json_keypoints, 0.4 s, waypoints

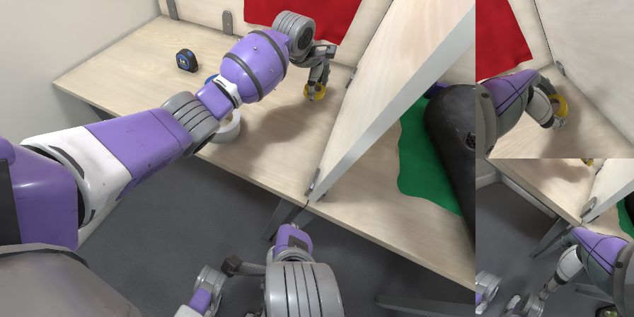R 248 -19 -28, -23 0 -97, 97 0 -23, 96, tips 15 -12 123, 21 106 124, 4 106 125, -13 107 122. L 711 54 51, -1 -30 -95, -99 13 -3, 52, tips 16 -12 124, 22 -78 126, 4 -81 126, -12 -77 122. Camera 176 33 435, 46 25 -85, 48 -88 0
{"right": {"points": [276.1, -18.5, 88.3, 192.0, -18.7, -15.1, 304.9, -18.5, -41.8], "thumb": [15.0, -12.0, 123.1], "index": [21.1, 105.7, 124.2], "middle": [3.9, 106.2, 125.3], "ring": [-12.6, 106.7, 121.6]}, "left": {"points": [712.0, 90.1, 165.6, 675.4, 58.9, 49.9, 747.1, 49.5, 52.4], "thumb": [15.5, -12.1, 124.2], "index": [21.5, -77.8, 125.5], "middle": [4.1, -81.2, 125.5], "ring": [-12.4, -77.1, 121.8]}}

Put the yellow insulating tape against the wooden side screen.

{"right": {"points": [276.0, -18.5, 88.4, 191.9, -18.6, -15.0, 304.7, -18.4, -41.8]}, "left": {"points": [738.6, 52.3, 148.4, 710.5, 20.9, 32.4, 767.5, 13.1, 35.0], "thumb": [16.2, -33.7, 121.1], "index": [20.8, -64.5, 123.5], "middle": [3.9, -72.5, 123.2], "ring": [-12.3, -76.0, 121.7]}}
